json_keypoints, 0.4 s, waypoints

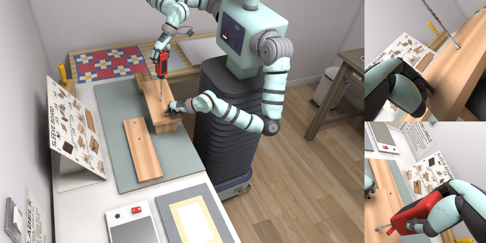R 426 23 1202, 2 -3 -100, 93 37 1, 34, tips 19 13 104, 15 61 105, 2 59 105. L 426 137 989, 24 -27 -94, -79 50 -34, 0, tips 18 -37 68, 15 -41 105, 5 -37 62. Base. Camera 800 982 1867, -33 -63 -70, -91 41 5
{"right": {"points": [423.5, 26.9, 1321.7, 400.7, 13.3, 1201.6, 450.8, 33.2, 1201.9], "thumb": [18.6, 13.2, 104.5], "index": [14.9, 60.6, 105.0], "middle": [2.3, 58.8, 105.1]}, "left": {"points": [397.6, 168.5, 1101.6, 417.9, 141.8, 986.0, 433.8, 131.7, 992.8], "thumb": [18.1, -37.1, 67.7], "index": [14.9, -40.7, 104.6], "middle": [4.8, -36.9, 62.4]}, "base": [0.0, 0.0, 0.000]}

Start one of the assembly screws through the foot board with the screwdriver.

{"right": {"points": [424.0, 26.4, 1314.2, 407.8, 15.4, 1194.2, 444.4, 30.0, 1194.4], "thumb": [19.3, 63.1, 78.5], "index": [17.3, 27.5, 90.1], "middle": [4.0, 40.2, 96.6]}, "left": {"points": [398.4, 167.8, 1095.4, 417.9, 141.8, 979.5, 433.8, 131.7, 986.2], "thumb": [18.0, -37.2, 67.7], "index": [14.9, -35.7, 102.6], "middle": [4.9, -36.9, 62.3]}}
